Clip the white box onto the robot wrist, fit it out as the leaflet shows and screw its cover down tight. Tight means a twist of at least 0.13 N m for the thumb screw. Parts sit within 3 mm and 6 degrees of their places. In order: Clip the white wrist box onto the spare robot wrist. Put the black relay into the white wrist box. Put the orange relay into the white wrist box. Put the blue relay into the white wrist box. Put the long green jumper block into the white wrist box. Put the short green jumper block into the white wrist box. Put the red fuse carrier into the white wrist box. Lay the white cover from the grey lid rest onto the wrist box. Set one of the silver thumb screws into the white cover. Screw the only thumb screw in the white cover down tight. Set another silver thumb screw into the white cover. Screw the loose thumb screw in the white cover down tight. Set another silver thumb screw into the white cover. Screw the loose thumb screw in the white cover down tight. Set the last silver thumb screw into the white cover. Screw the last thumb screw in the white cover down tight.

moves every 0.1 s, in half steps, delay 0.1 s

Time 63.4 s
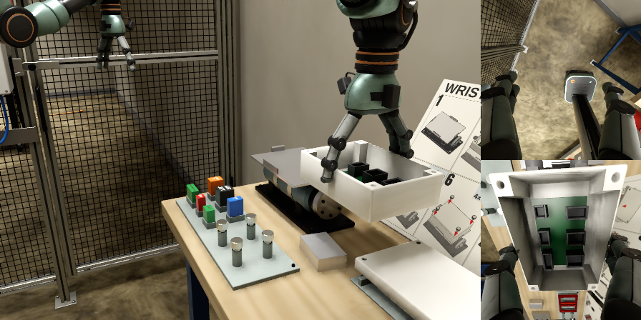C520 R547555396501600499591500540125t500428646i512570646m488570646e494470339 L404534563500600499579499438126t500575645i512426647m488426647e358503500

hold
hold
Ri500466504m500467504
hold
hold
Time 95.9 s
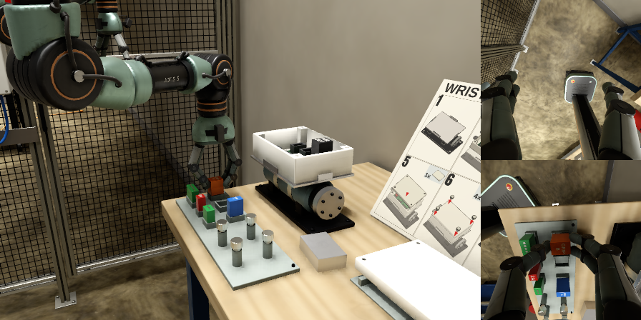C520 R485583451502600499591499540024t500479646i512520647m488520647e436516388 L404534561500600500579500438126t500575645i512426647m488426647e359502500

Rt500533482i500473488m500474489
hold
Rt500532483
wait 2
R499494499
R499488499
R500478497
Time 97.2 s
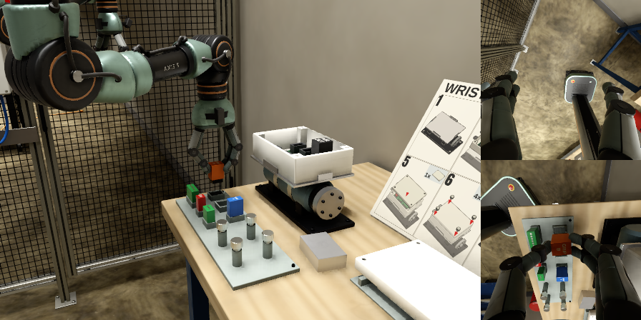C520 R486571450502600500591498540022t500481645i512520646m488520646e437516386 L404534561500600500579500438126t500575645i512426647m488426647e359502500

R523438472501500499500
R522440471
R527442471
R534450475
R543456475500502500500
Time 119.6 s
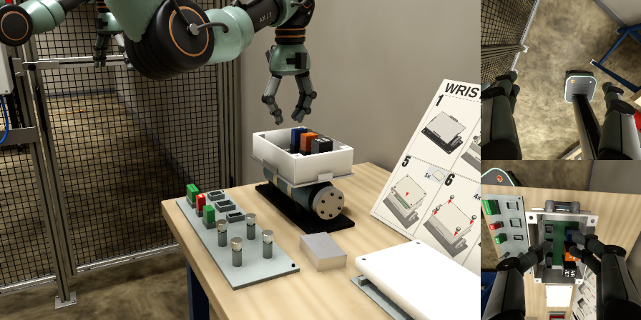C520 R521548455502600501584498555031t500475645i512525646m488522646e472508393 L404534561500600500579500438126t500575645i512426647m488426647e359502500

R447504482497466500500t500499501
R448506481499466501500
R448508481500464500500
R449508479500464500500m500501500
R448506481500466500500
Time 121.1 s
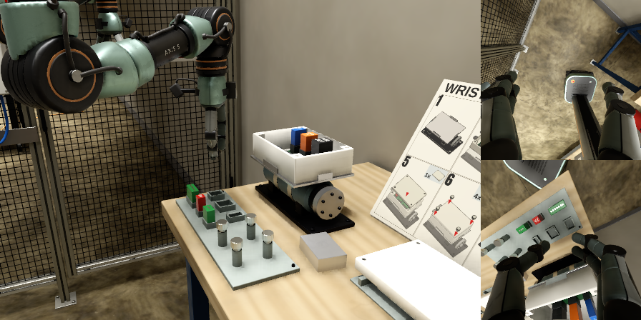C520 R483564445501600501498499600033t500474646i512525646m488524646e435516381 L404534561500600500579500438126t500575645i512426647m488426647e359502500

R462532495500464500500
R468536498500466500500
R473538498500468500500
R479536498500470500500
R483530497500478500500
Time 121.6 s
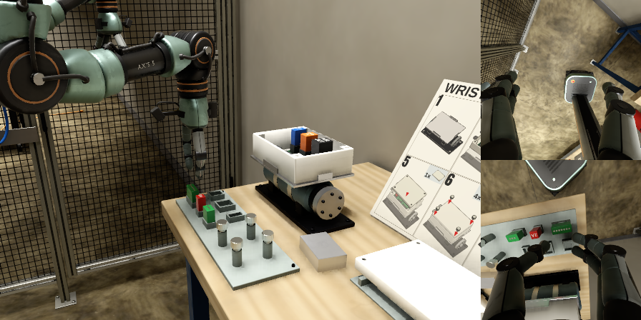C520 R475574444501600501467500594033t500474646i512525646m488524646e425515382 L403534561500600500579500438126t500575645i512426647m488426647e359502500

R487520498500486500500
R493510498501492499500
hold
R499498499
hold
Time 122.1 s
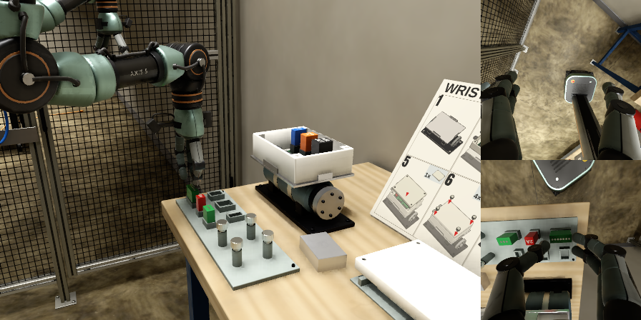C520 R473577444501600501460499592033t500474646i512525646m488524646e423515382 L404534561500600500579500438126t500575645i512426647m488426647e359502500

hold
R500500497t500492500i500508500m500508500
R500504497
R500510497499500501500
R500514497
R500516497
R500518497
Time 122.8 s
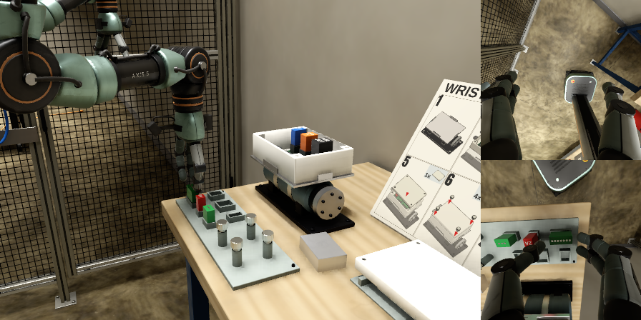C520 R473580444501600500460500592048t500467646i512532647m488532646e424515382 L404534561500600500579500438126t500575645i512426647m488426647e359502500

R500516497
R499514499
R499510499
R499506499
hold
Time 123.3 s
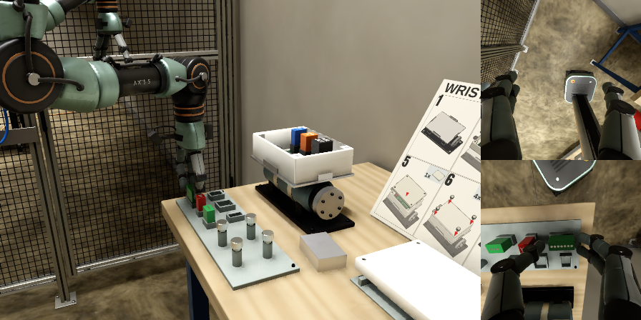C520 R473583444501600500460500592049t500467646i512533647m488532646e425515382 L404534561500600500579500438126t500575645i512426647m488426647e359502500

hold
hold
Rt500509500i500492500m500492500
Rt500513500i500488500m500488500
Rt500513500i500488500m500488500
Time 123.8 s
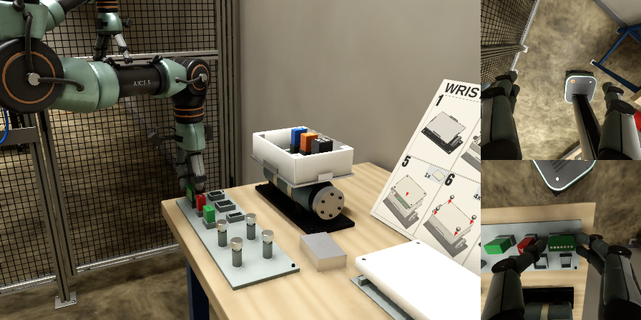C520 R473584444501600501460500592037t500473646i512527647m488527646e425515382 L404534561500600500579500438126t500575645i512426647m488426647e359502500

Rt500502499i500495500
Rt500514495i500490497m500492497
Rt500527488i500481493m500483493
Rt500536482i500474489m500476490
Rt500533483i500471488m500481492
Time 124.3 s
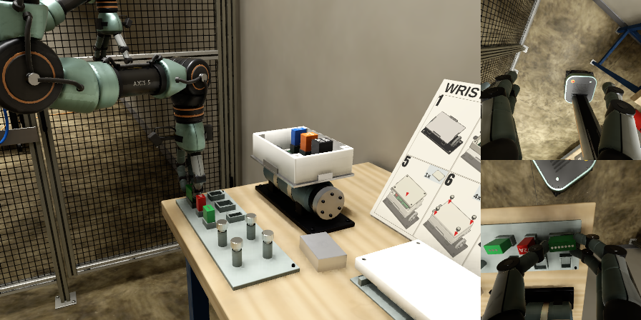C520 R473584444501600500460500592025t500479644i512527647m488514643e425515381 L404534561500600500579500438126t500575645i512426647m488426647e359502500

Rt500532484i500470489m500484494
Ri500470489
Rt500527486
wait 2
R499498499i500469487m500485494
hold
Ri500470488
hold
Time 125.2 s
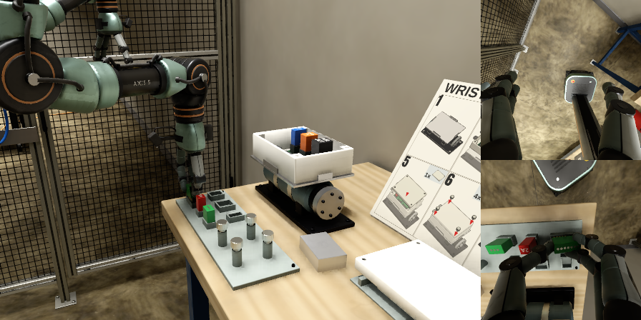C520 R473584444501600500460500592019t500483643i512526647m488513643e425515381 L404534561500600500579500438126t500575645i512426647m488426647e359502500

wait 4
Rt500520492i500478493m500489496
Rt500506498i500493498m500497499
Rt500499500i500501500m500501500
Rt500498499i500503500m500502500
Rt500498499i500504500m500504500
Rt500496500i500505500m500507501
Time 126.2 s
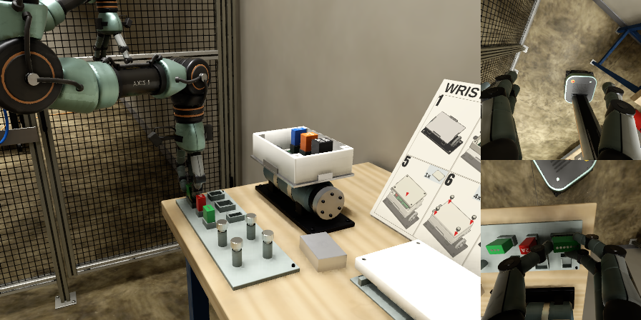C520 R473584444501600500460500592023t500480643i512527647m488513642e425515381 L404534561500600500579500438126t500575645i512426647m488426647e359502500

Rt500488502i500511500m500519504
Rt500487502i500511499m500523504
Ri500511499m500526504
Rt500496501i500506499m500524503
Rm500521502
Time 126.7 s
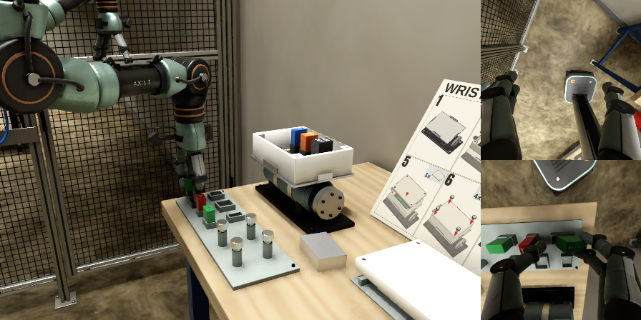C520 R473584444501600500460500592050t500467645i512540647m488528645e425515381 L404534561500600500579500438126t500575645i512426647m488426647e359502500

Ri500498500m500518502
Ri500494499
Ri500490499
Ri500486499m500510500
Ri500484499m500509500
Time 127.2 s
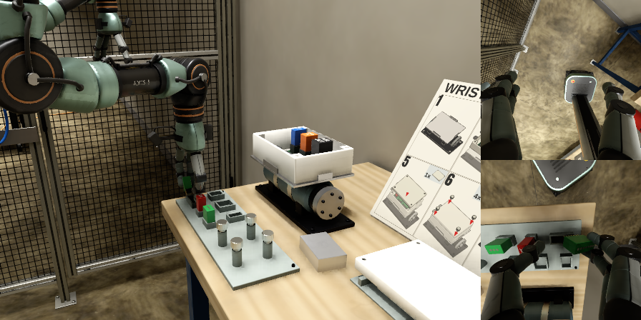C520 R473584444501600501460500592059t500466645i512547646m488538647e425515381 L404534561500600500579500438126t500575645i512426647m488426647e359502500

Rt500499500i500482499m500508500
Ri500480499m500507501
Ri500478499m500506501
Ri500477498m500506501
Ri500476497
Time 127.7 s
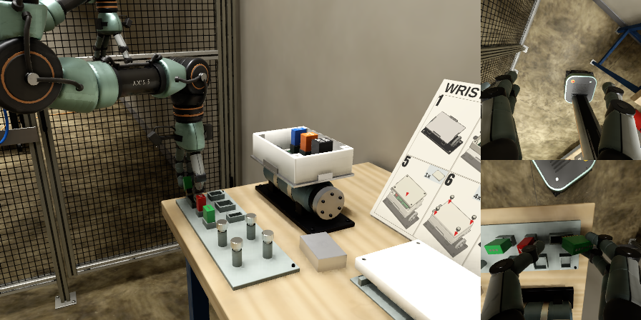C520 R473583444500600501460499592057t500466645i512544647m488536647e425515381 L403534561500600500579499438126t500575645i512426647m488426647e359502500

Ri500476497m500507500
Ri500475496m500507500
R502498493i500475496m500507500
R503496494i500474496
R501492496i500475496
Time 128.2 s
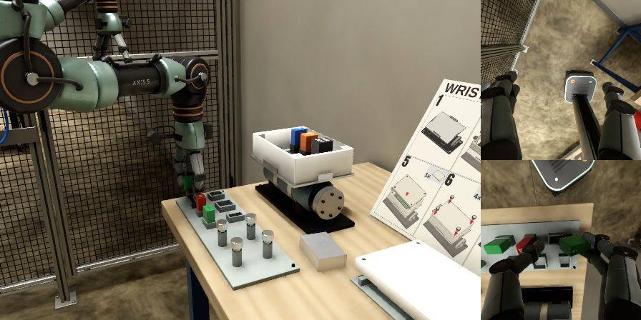C520 R473583444500600501460499592053t500466645i512539647m488532647e425515381 L403534561500600500579499438126t500575645i512426647m488426647e359502500

R501488499i500477496
R500486500m500515501
R499486499i500482495m500517501
R499488499i500483496m500519501
Rm500521501
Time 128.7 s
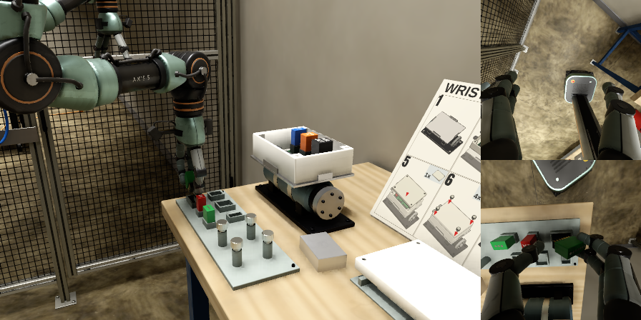C520 R473580444501600501460500592046t500466645i512532646m488526646e424515381 L404534561500600500579500438126t500575645i512426647m488426647e359502500

Ri500485496m500522501
Rm500524501
R499498499i500485497m500524501
Ri500485497m500525501
Rm500525501
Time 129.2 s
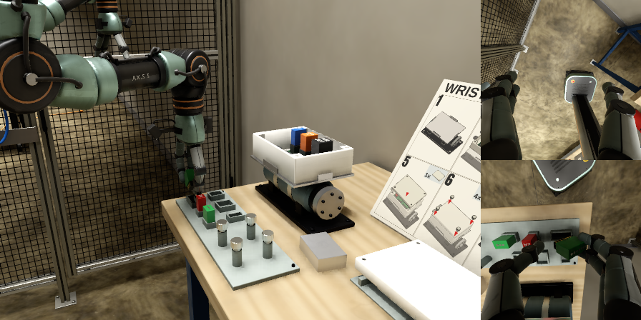C520 R473580444501600501460500592049t500466645i512534646m488529646e424515382 L404534561500600500579500438126t500575645i512426647m488426647e359502500

R500498497i500489500m500496501
Ri500485501m500490503
Rm500490503
Ri500487500m500490502
Ri500489499m500489501
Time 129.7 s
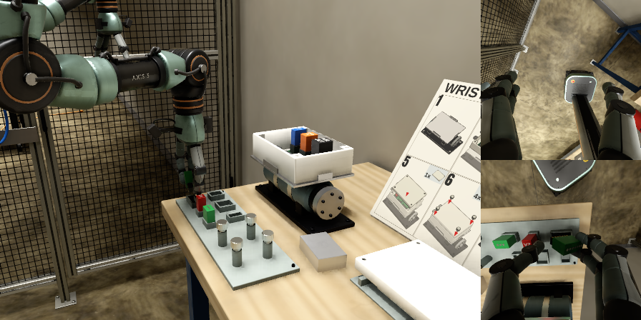C520 R473580444501600501460500592040t500466645i512527649m488517648e424515381 L404534561500600500579500438126t500575645i512426647m488426647e359502500

Ri500490499m500487499
Ri500491499m500487497
hold
Ri500494499m500512500
Ri500493499m500511499
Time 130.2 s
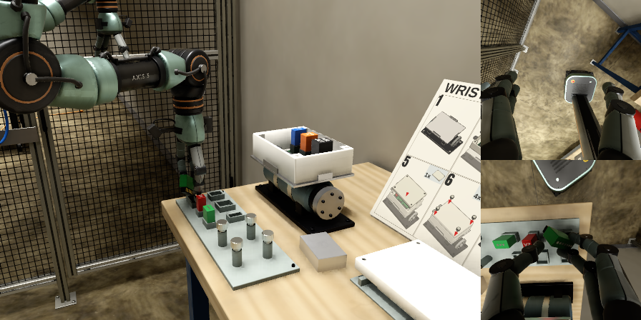C520 R473580444501600501460500592026t500466645i512519649m488499645e424515381 L404534561500600500579500438126t500575645i512426647m488426647e359502500

Ri500491499
Ri500489498m500513500
Ri500488498m500518504
Ri500488498m500523507
R499498499501498501500
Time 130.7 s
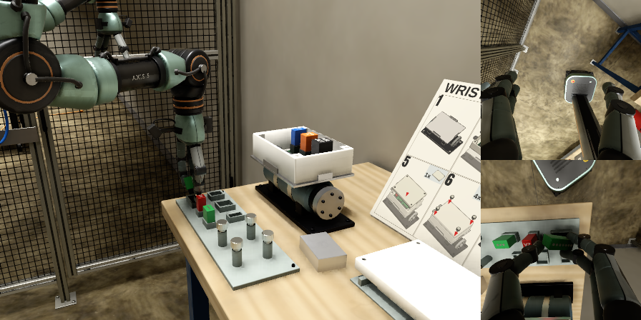C520 R473580444501600501460500592030t500465645i512518650m488507642e424515381 L404534561500600500579500438126t500575645i512426647m488426647e359502500

R499498499504498501500
R501500499506496503500m500501504
R501500499506492506500i500484497m500498503
R501500499508490506500m500497503
R501500499510488507500m500504504
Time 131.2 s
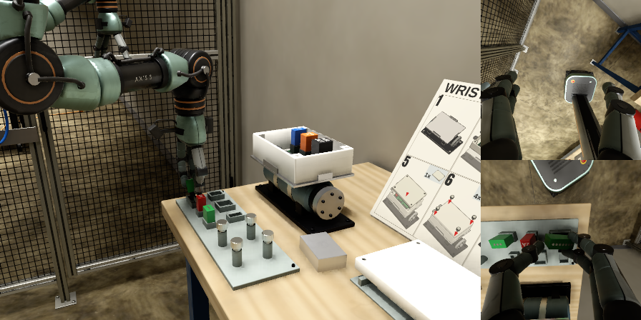C520 R473580444497600505456495590028t500465645i512516651m488505645e427516379 L404534561500600500579500438126t500575645i512426647m488426647e359502500

R501500499510488507500i500488498m500513506
R501500499510488507500i500488497m500521505
R500500500510488507500
R500500500510490507500
R501500499510490507500i500486496m500509500
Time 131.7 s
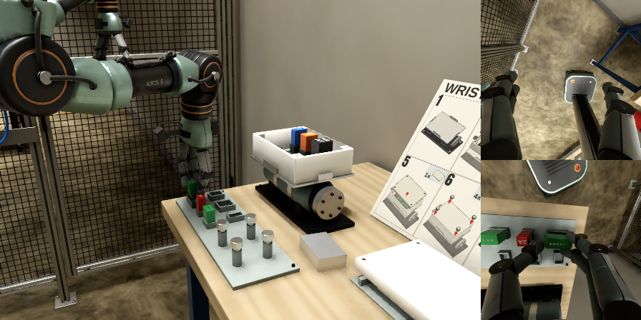C520 R473580445489599513447483583029t500465645i512516653m488506646e433516374 L404534561500600500579500438126t500575645i512426647m488426647e359502500

R501502499510488507500i500485496m500513500
R500502500510488507500i500485497m500514501
R500500500510488507500i500485497m500519504
R500500500510488510500m500523507
R501500499508490509500m500521506
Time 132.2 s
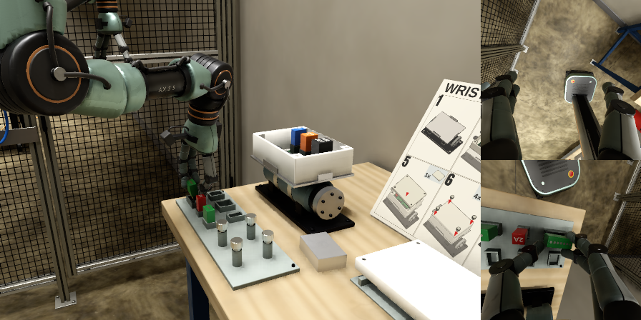C520 R474581445482596519440473576030t500465645i512517654m488507643e437515371 L404534561500600500579500438126t500575645i512426647m488426647e359502500

R503500500510490507500
R501500499510490507500
R500498500508490506500
R501500499507492504500
R501500499506494503500
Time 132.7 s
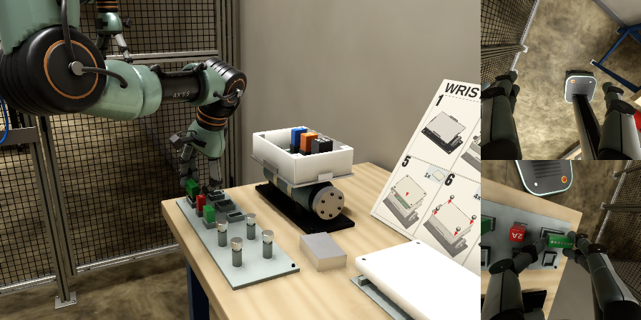C520 R474581445472593525435462566032t500465645i512519654m488510644e444514368 L404534561500600500579500438126t500575645i512426647m488426647e359502500

R500500500504496501500
R499500499501498501500
hold
hold
hold
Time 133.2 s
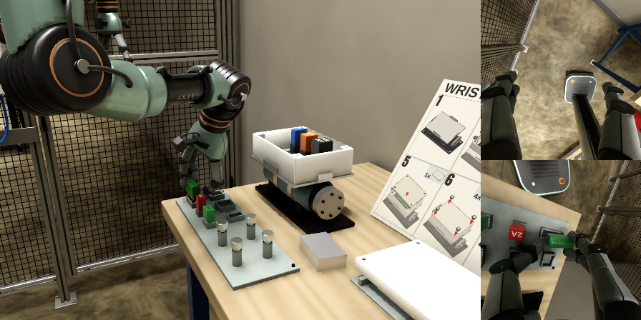C520 R474581445469592526434460564032t500465645i512519655m488511644e445514368 L404534561500600500579500438126t500575645i512426647m488426647e359502500

R500496497497504500500
R500494497494510500500
R500496494493512501500
R500498494493512501500
R500500494496508501500
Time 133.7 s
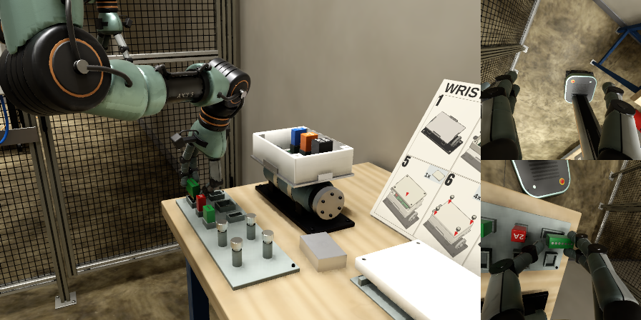C520 R475581445471593524440463571033t500465645i512519655m488511645e444514368 L404534561500600500579500438126t500575645i512426647m488426647e359502500

R500504497
R500506497
R499506499
R499506499
R499504499
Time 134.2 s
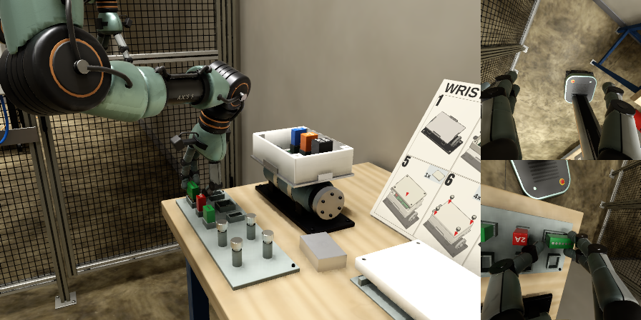C520 R474583444471593524441463572033t500465645i512519655m488511644e444514369 L404534561500600500579500438126t500575645i512426647m488426647e359502500

R500504497
R500504497
hold
hold
Ri500488497m500500502
Ri500519500m500499503
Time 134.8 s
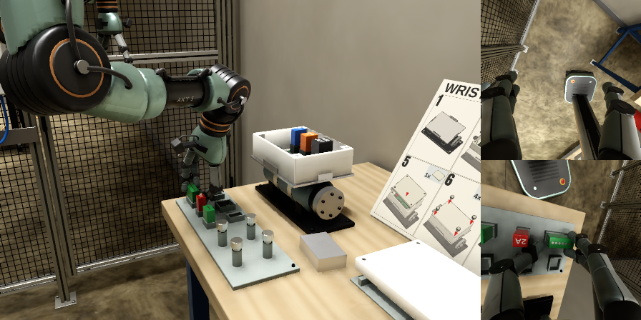C520 R475584444471593524441463572032t500465645i512519655m488511644e444514369 L404534561500600500579500438126t500575645i512426647m488426647e359502500

Ri500511499m500497503
Ri500511498m500500503
Ri500510497m500503503
Ri500512498m500503501
Ri500513499m500502499
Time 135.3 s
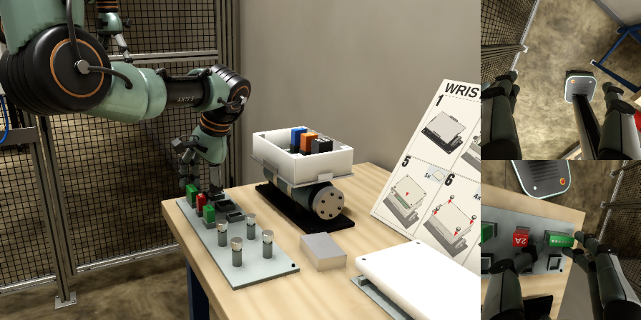C520 R475584444471593524441463572039t500465645i512533652m488510648e444514369 L404534561500600500579500438126t500575645i512426647m488426647e359502500

Ri500508500
Ri500504498
Ri500503497
Ri500504497
Ri500502497
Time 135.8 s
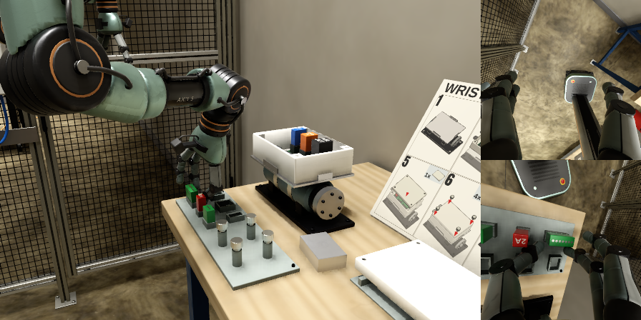C520 R475584444471593524441463572045t500465645i512543650m488511647e444514369 L404534561500600500579500438126t500575645i512426647m488426647e359502500

hold
Ri500500498
R501496501
R503490503
R503482503
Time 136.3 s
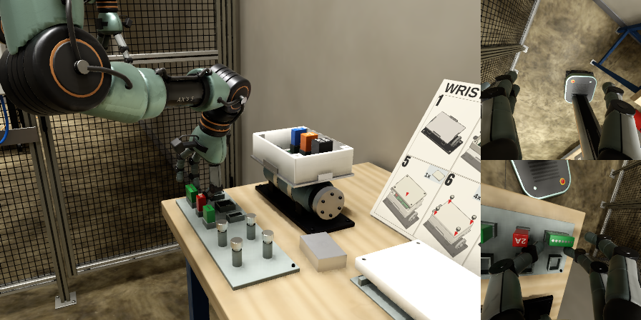C520 R475583444471593524441463572045t500465645i512544647m488511647e445514369 L404534561500600500579500438126t500575645i512426647m488426647e359502500

R501474501
R500470500
R499472499
R500472500
R500474500
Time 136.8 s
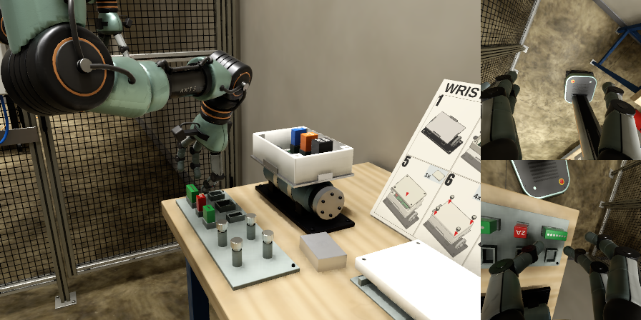C520 R475576445471593524441463572045t500465645i512544647m488511647e446514368 L404534561500600500579500438126t500575645i512426647m488426647e359502500

R500480500
R499488499
R499492499
hold
hold
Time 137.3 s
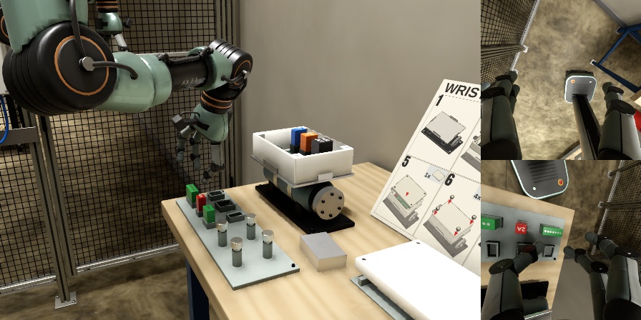C520 R476573445471593524441463572045t500465645i512544647m488511647e446514367 L404534561500600500579500438126t500575645i512426647m488426647e359502500

R499498499497504500500t500504500i500496500m500509500
R500498500496510499500t500512500i500488500
R500498500496516499500t500512500
R497498497493522498500t500505500i500488500
R496496499492528497500t500504500i500488500
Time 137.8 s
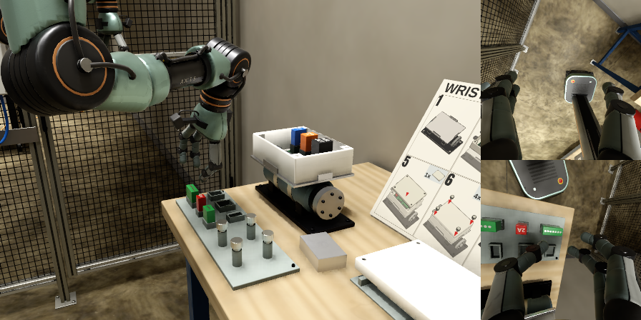C520 R476573445474594523448466578034t500476645i512535647m488519647e445514367 L404534561500600500579500438126t500575645i512426647m488426647e359502500

R496496499490532496500i500487500
R496498499490534496500t500505499i500498499m500498499
R496498499489534497500t500513496i500495498m500492497
R497498497489534497500t500502499i500497499m500499499
R497498500490534496500t500497501i500496500m500503500
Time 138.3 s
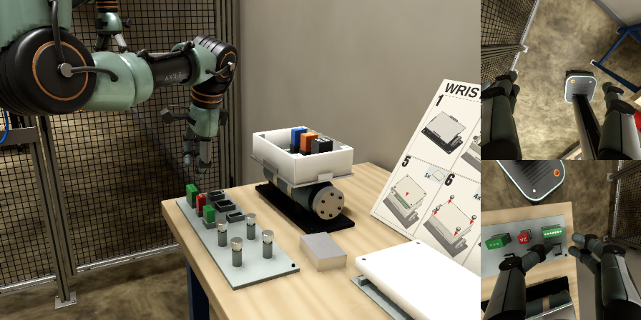C520 R475572445484597520474476593019t500484644i512524646m488516646e438515369 L404534561500600500579500438126t500575645i512426647m488426647e359502500

R497498500490534496500i500498501
R496500499490532498500m500503501
R497500497490534498500
R497498497489534497500
R496498499489532497500
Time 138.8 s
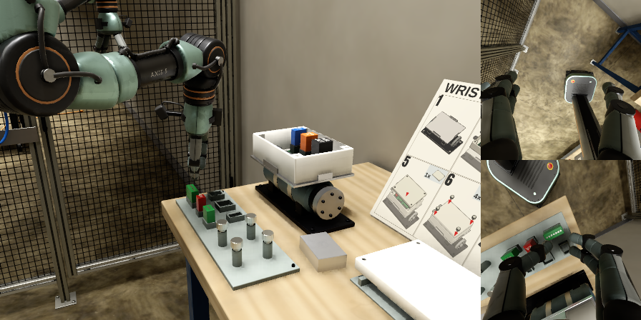C520 R475572445492599515505486599025t500479645i512521647m488520646e432515373 L404534561500600500579500438126t500575645i512426647m488426647e359502500

R499496499490532496500
R497496497490534496500
R496498499489534497500
R499498499489532497500
R499498499490532496500
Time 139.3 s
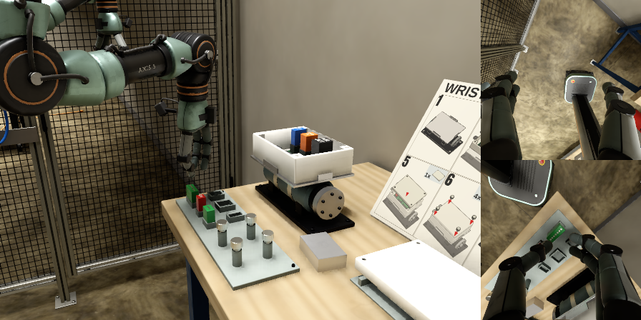C520 R475572445499600506536495593025t500479645i512521647m488520647e426516379 L404534561500600500579500438126t500575645i512426647m488426647e359502500

R497502500493534496500
R496504499496534496500
R494504497500534497500
R496506496503534497500
R496508496504534496500
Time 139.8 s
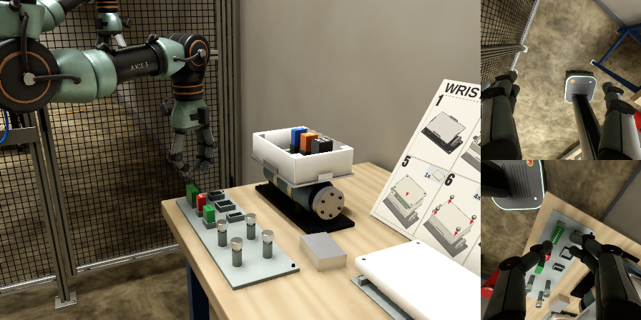C520 R474573445503600501564497577025t500479645i512521647m488520647e422515381 L404534561500600500579500438126t500575645i512426647m488426647e359502500

R494508497503534497500
R496508499504536496500
R496508499504534496500
R497506497503532497500
R497504497501526496500
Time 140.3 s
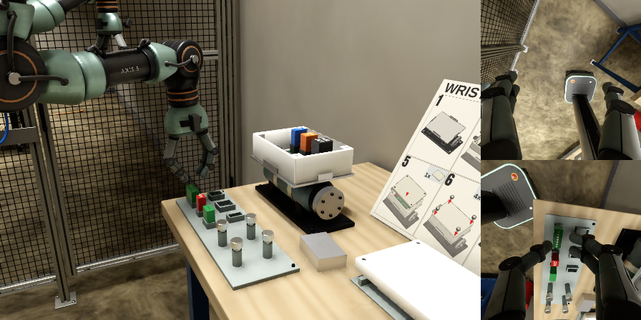C520 R473576445507600503584493554025t500479645i512521647m488520647e419514381 L404534561500600500579500438126t500575645i512426647m488426647e359502500

R499504496501518496500
R499502496501512499500
hold
hold
hold
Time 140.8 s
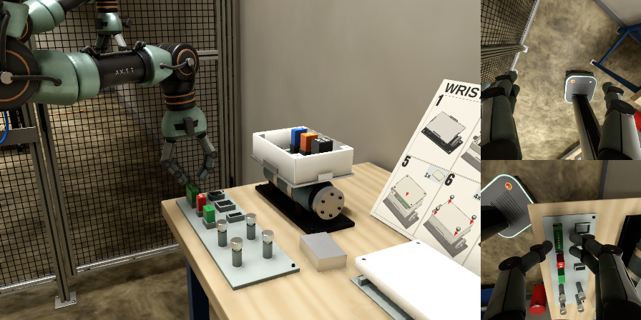C520 R473577444509600503591490540025t500479645i512521647m488520647e417514381 L404534561500600500579500438126t500575645i512426647m488426647e359502500

hold
R499502499
R497504497
R497508494
R497512491
R497516494
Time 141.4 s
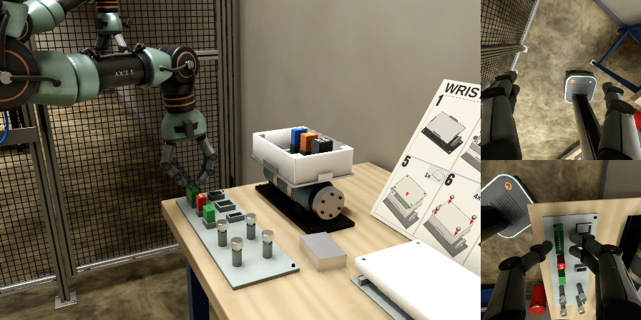C520 R473579444509600503591490540025t500479645i512521647m488520647e418514380 L404534561500600500579500438126t500575645i512426647m488426647e359502500

R499516496
R500516497
R500516497
R500512500
R500506500
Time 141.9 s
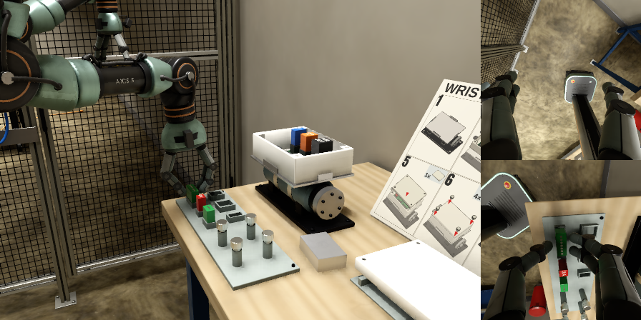C520 R473583444509600503591490540025t500479645i512521647m488520647e418514379 L404534561500600500579500438126t500575645i512426647m488426647e359502500

hold
R500500497
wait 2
Rt500504500i500496500m500496500
Ri500495500m500495500
Rt500505500i500495500m500495500
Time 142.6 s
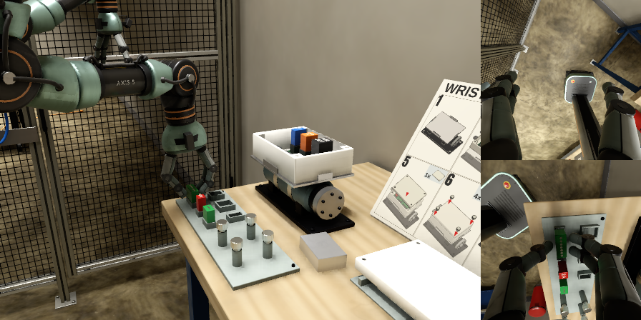C520 R473584444509600503591490540020t500481645i512518647m488518647e419514379 L404534561500600500579500438126t500575645i512426647m488426647e359502500

Rt500505500i500495500m500495500
Rt500504500i500495500m500495500
Rt500502500i500495500m500498500
Rt500505498i500496498m500496498
Rt500515493i500489495m500488495
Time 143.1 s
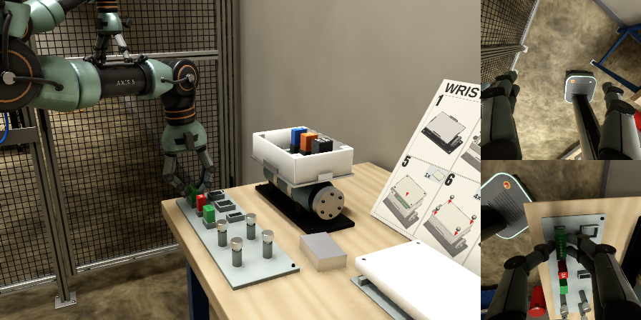C520 R473584444509600503591490540013t500484646i512514647m488514647e419514379 L404534561500600500579500438126t500575645i512426647m488426647e359502500

Rt500524487i500482491m500481491
Rt500526486i500480491m500480491
hold
Rm500480491
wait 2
R499492499
